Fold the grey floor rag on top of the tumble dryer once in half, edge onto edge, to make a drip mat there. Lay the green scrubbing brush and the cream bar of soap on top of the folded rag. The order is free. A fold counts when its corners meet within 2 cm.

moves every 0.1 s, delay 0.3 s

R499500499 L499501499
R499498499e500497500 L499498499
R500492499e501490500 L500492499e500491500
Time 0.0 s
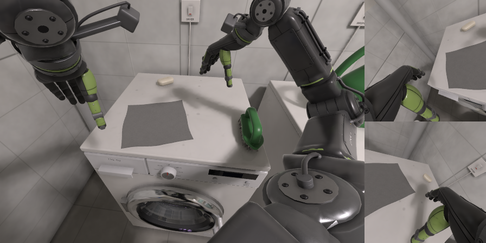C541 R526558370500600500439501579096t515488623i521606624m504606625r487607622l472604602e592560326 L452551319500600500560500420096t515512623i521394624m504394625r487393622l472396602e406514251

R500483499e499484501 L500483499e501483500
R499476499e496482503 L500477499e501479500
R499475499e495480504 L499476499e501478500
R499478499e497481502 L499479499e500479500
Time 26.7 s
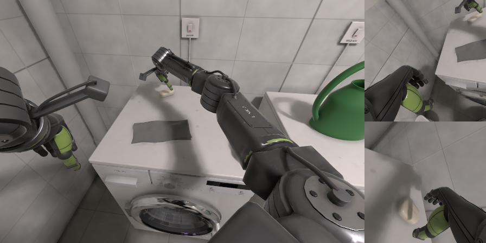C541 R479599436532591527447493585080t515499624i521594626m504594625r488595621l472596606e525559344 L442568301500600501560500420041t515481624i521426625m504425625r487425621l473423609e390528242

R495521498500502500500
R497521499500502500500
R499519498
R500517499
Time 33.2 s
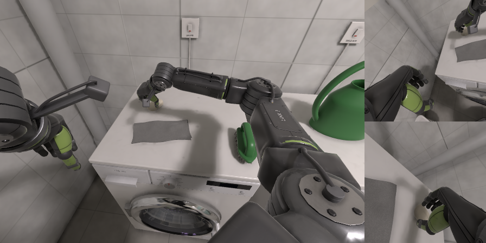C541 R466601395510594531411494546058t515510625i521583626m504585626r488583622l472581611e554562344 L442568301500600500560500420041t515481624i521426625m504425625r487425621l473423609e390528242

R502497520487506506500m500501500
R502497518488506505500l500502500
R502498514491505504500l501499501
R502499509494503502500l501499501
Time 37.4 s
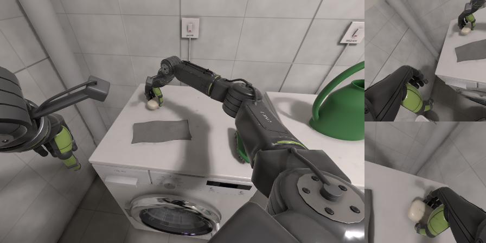C541 R467606409500600500421500561050t516512624i521577625m504577625r487576621l472574609e543564345 L442568301500600500560500420041t515481624i521426625m504425625r487425621l473423609e390528242

hold
R498499489500497500500
R495498477500493500500
R493497465501489500500
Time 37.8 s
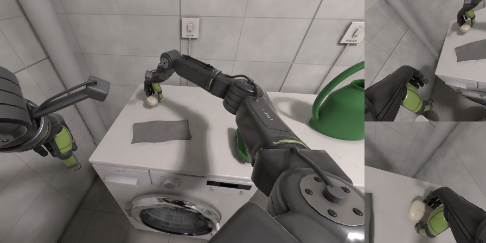C541 R466603408500600500421500561050t516512624i521577625m504577625r487576621l472574609e543562345 L442568301500600500560500420041t515481624i521426625m504425625r487425621l473423609e390528242

R492498457500486500500t498515498
R490498453500484500500
R490497453500484500500
R491500454499485500500
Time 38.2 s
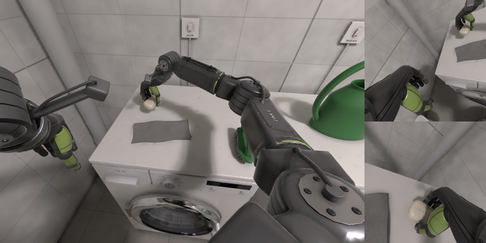C541 R464602395500600500412500548050t516512624i521577625m504577625r487576621l472574609e549564345 L442568301500600500560500420041t515481624i521426625m504425625r487425621l473423609e390528242

R491504456499485500500e506500499
R492509463500486500500
R494514471500489500500
R496516480499492500500
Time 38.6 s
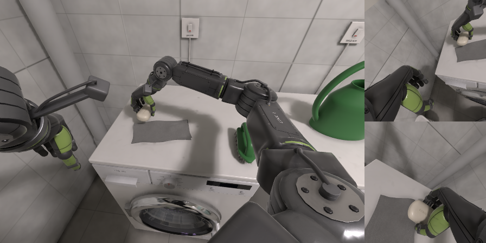C541 R459603375500600500403500526050t515512624i521577625m504577625r487576621l472574609e553565344 L442568301500600500560500420041t515481624i521426625m504425625r487425621l473423609e390528242

R498515488499495500500
R499513494
R500511497
R500506499
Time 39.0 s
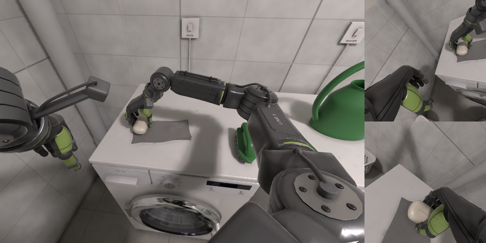C541 R457610365500600500401500513050t515512624i521577625m504577625r487576621l472574609e553567343 L442568301500600500560500420041t515481624i521426625m504425625r487425621l473423609e390528242

hold
hold
Rt500516498
Rt500512499i500494499m500497499r500498500
